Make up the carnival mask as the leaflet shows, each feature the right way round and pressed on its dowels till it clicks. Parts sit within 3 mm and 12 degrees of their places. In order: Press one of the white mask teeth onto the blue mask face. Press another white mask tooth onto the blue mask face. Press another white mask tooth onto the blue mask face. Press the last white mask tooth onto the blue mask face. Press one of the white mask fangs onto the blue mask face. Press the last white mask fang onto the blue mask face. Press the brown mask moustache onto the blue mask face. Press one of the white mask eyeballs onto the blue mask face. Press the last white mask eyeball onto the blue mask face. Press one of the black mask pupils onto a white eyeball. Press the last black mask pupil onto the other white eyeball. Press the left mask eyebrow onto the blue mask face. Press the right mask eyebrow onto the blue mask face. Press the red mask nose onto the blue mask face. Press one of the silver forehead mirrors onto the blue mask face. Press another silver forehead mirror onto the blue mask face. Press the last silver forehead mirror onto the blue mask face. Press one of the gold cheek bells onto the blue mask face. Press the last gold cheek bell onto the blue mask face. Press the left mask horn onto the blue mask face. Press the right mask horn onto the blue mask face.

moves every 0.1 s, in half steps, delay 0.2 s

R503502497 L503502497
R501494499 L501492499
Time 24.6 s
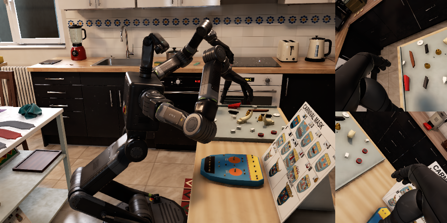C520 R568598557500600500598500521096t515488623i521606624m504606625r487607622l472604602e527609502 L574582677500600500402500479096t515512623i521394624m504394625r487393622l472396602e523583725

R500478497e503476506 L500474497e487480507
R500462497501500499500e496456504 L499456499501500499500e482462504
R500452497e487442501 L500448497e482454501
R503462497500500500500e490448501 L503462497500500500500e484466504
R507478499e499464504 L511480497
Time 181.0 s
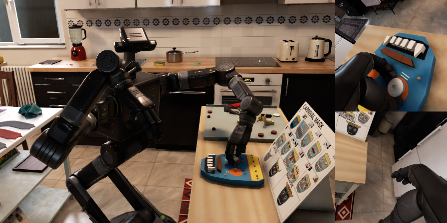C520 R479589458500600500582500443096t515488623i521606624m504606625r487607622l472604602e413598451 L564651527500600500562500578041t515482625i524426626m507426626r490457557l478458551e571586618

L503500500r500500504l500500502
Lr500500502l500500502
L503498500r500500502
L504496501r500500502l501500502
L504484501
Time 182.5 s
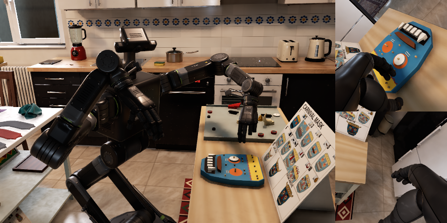C520 R479589458500600500582500443096t515488623i521606624m504606625r487607622l472604602e414598451 L582637555500600500523500597043t515482625i523424626m507425626r490459566l478461560e566578649

L580496615500448500500
L581498617500448500500
L581500617501448501500e458540577
L580502615503446500500
L580504618503446500500
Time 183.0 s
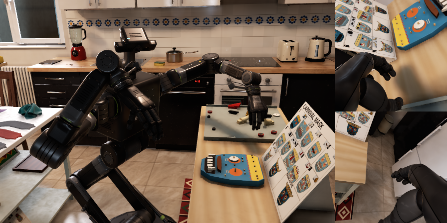C520 R479589458500600500582500443096t515488623i521606624m504606625r487607622l472604602e413598451 L600636582500600499479501598043t515482625i523424626m507425626r490459566l478461560e556584670

L580506618501446499500
L580506615500448500500
L580510615500448500500
L581512617501448501500
L580514615501448501500
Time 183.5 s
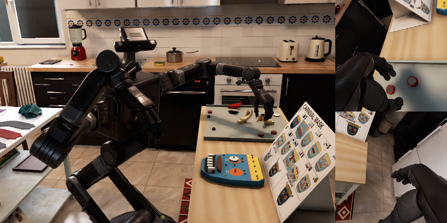C520 R479589458500600500582500443096t515488623i521606624m504606625r487607622l472604602e413598451 L618636610500600500439500579043t515482625i523424626m507425626r490459566l478461560e549591681

L581514617500446500500
L580518615501448499500
L580522615501448499500
L574522607503452500500
L573524602500452500500
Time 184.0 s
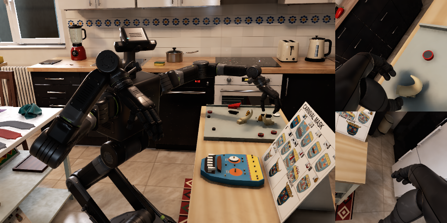C520 R479589458500600500582500443096t515488623i521606624m504606625r487607622l472604602e413598451 L636639638500600500412500547043t515482625i523424626m507425626r490459566l478461560e547593682

L566526593500458500500
Re476498504 L559526580501464499500e511492486
L550526565503470500500
L543522553501476499500
L534522540500482500500
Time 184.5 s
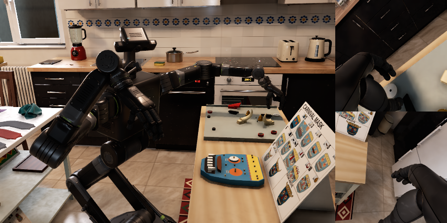C520 R479589458500600500582500443096t515488623i521606624m504606625r487607622l472604602e413598451 L649644657500600500401500517043t515482625i523424626m507425626r490459566l478461560e552592677

L525518529500488500500
L518512516
hold
hold
hold
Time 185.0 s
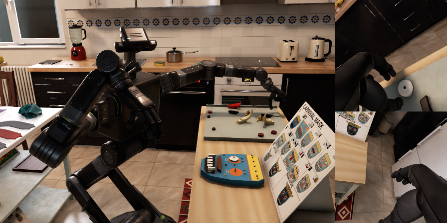C520 R479589458500600500582500443096t515488623i521606624m504606625r487607622l472604602e413598451 L654647664500600500400500506043t515482625i523424626m507425626r490459566l478461560e555592673

L507518496
L506532489501498501500
L506542486
L506538489
L506532494
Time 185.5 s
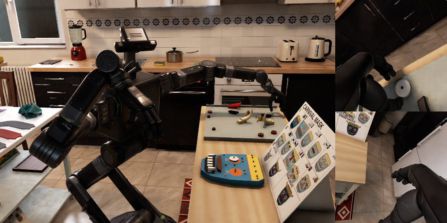C520 R479589458500600500582500443096t515488623i521606624m504606625r487607622l472604602e413598451 L654652662500600500400500505043t515482625i523424626m507425626r490459566l478461560e556593673

L506524500
L507514501
L508508503500500500500
hold
hold
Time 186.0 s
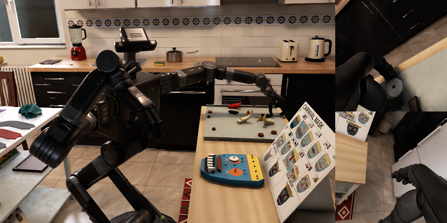C520 R479589458500600500582500443096t515488623i521606624m504606625r487607622l472604602e413598451 L654655662500600500400500505043t515482625i523424626m507425626r490459566l478461560e556594673

hold
hold
hold
L506506503
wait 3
Lt500497500i500503500m500503500
L508506503499502501500t500494500i500505500m500506500
Li500505500
Lt500495500i500506500m500506500
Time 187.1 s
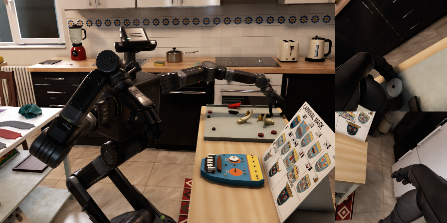C520 R479589458500600500582500443096t515488623i521606624m504606625r487607622l472604602e413598451 L653656662500600500400500505038t515480625i523427626m507428626r490459566l478461560e556594673

L507506501500500500500t500500499i500506500m500501500
L507504501i500503500
L507500501t500494499i500501499m500502499
L507494501t501488498i500502499m499505498r500500497l501499498
L507474501t501491499i500502499m499503499
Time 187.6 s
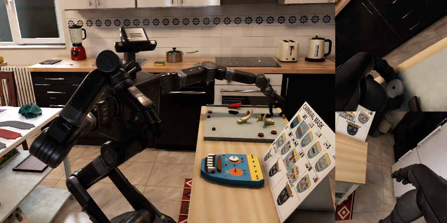C520 R479589458500600500582500443096t515488623i521606624m504606625r487607622l472604602e413598451 L654656662500600500400500505033t515479624i524432626m507430626r490459566l478461560e556594673

L506460503t500494499m500504499r500500497l501499497
L506466503r500500497
Lt500494499l500500498
Lr500500497l500500498
Ll500500498
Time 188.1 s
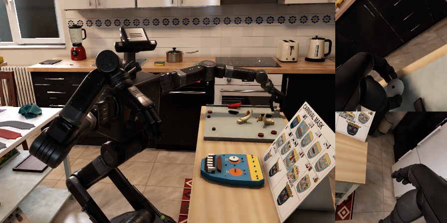C520 R479589458500600500582500443096t515488623i521606624m504606625r487607622l472604602e413598451 L653649662500600500400500505031t515477624i524431625m507430625r490459561l479460556e555593674

Lt500493499r500499498l500499498
L503496494500502500500i499503500
L494480483500504500500r500499498l500499499
L482464462499508501500r500499498l500499499
L468452439499514501500t501492499i499504499
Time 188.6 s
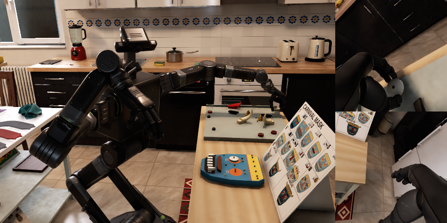C520 R479589458500600500582500443096t515488623i521606624m504606625r487607622l472604602e413598451 L653647660500600500400500507031t515477624i524431626m507430626r490459558l478459553e554593675

L455448415499518501500r500499499
L446450399500522500500t501491498m500505498l501500499
L439456386500524500500r500499499
L435464382501524501500l500500499
L435474382500524503500
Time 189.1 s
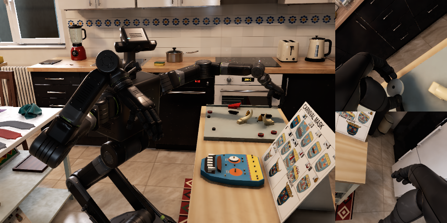C520 R479589458500600500582500443096t515488623i521606624m504606625r487607622l472604602e413598451 L641635640501600500402501521031t515477624i523431626m507431625r490457557l478458552e549592680

L435478382500526503500
L435484379499526501500e501488493
L433488378499526501500e507478487
L432492379499526501500
L430494378500526503500
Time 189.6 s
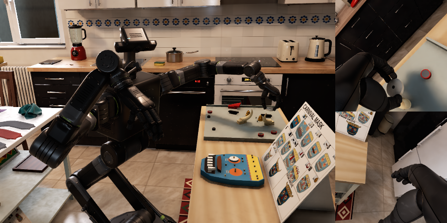C520 R479589458500600500582500443096t515488623i521606624m504606625r487607622l472604602e413598451 L624629612501600500408501540031t515477624i523431626m507431625r490457556l478458551e550590679

L432498376500526503500
L433502378499526501500
L433504378499526501500e529468452
L432506379499526501500e532466441
L432506379499526501500e532462432
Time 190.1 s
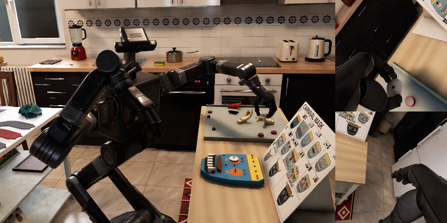C520 R479589458500600500582500443096t515488623i521606624m504606625r487607622l472604602e413598451 L607628583500600500419500559031t515477624i523431626m507431625r490457556l478458551e557584669

L430512378499526501500
L433514381500524500500
L433516378500526500500
L433518381499526501500e526474398
L433520381499526501500e522478394
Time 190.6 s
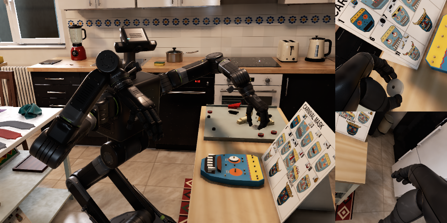C520 R479589458500600500582500443096t515488623i521606624m504606625r487607622l472604602e413598451 L590630554500600501433500574031t515477624i523431626m507431625r490457556l478458551e565578651

L433524381499524501500e517478388
L435528382499524501500
L439528389499522501500
L442532395500522500500
L448532408499520499500t499492499e495504398
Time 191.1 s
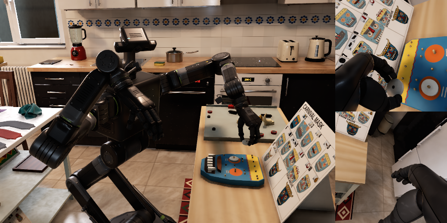C520 R479589458500600500582500443096t515488623i521606624m504606625r487607622l472604602e413597451 L573636526499600501449499586031t515477624i523431626m507431625r490457556l478458551e569576625

R504500501 L454532419499518499500e491504408
L464530435497514500500e491506428
L472530449499510501500e491510436
L482526462499508501500e492510452
L489520474t501491498m500504499e492504463
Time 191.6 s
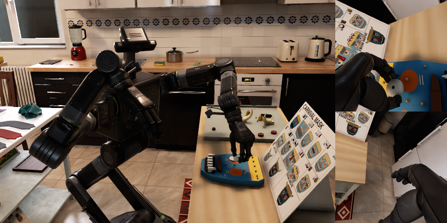C520 R479589458500600500582500443096t515488623i521606624m504606625r487607622l472604602e413598451 L562643507500600500461500592031t514477624i523432625m507431625r490457556l478458551e568579607

L494512486
hold
hold
L506502500500502500500
hold
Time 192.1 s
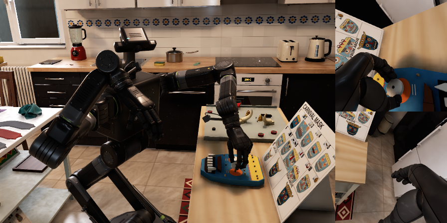C520 R479589458500600500582500443096t515488623i521606624m504606625r487607622l472604602e413597451 L560645504500600500463500593031t515477624i523432625m507431625r490457556l478458551e568581603

hold
L500504500
L500508500
L500512500
L503512500
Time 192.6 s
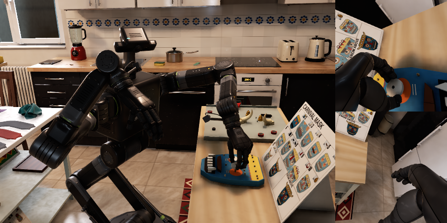C520 R479589458500600500582500443096t515488623i521606624m504606625r487607622l472604602e413597451 L560646504500600500464500593031t515477624i523432625m507431625r490457556l478458551e568581603

L503514500
L503512500
L503510500
hold
hold
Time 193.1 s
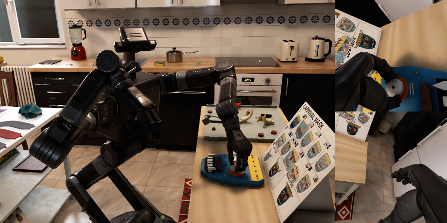C520 R479589458500600500582500443096t515488623i521606624m504606625r487607622l472604602e413597451 L560648504500600500464500593031t515477624i523432625m507431625r490457556l478458551e568582603

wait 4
L503500500t502491499
hold
hold
L503508500
L503514500
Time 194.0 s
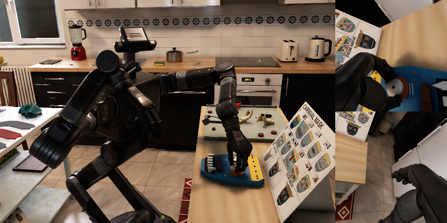C520 R479589458500600500582500443096t515488623i521606624m504606625r487607622l472604602e413597451 L560648504500600500464500593031t516477625i523432625m507431625r490457556l478458551e568582603

L503518500
L503514500
hold
hold
hold
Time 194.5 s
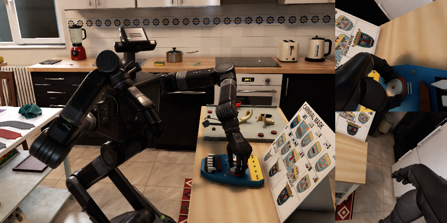C520 R479589458500600500582500443096t515488623i521606624m504606625r487607622l472604602e413597451 L560651504500600500464500593031t516477625i523432625m507431625r490457556l478458551e568584603

L503500500t500493499i500503499m500503499
Lt500498500i500501500m500501500
L503498500t500501500i500499500m500499500
L503498500t500501500i500498500
L503496500t500502500i500498500m500498500
L503492500t500502500i500497500m500497500
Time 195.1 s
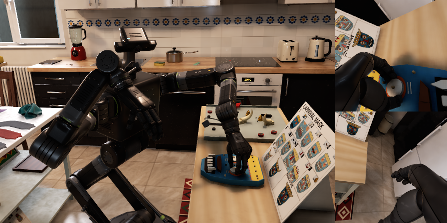C520 R479589458500600500582500443096t515488623i521606624m504606625r487607622l472604602e413597451 L560650504500600500464500593034t515479625i524430625m507429625r490457556l478458551e568583603

L506476500t500505500i500494500m500495500r500501501l500501501
L504462507t500503500i500495500r500502504l500500503
L504462535500506500500l501502505e500468528
Re479506504 L501472572500512500500r500503504l501501503e507470564
L502480610500518500500r500501505l501502503e510478602
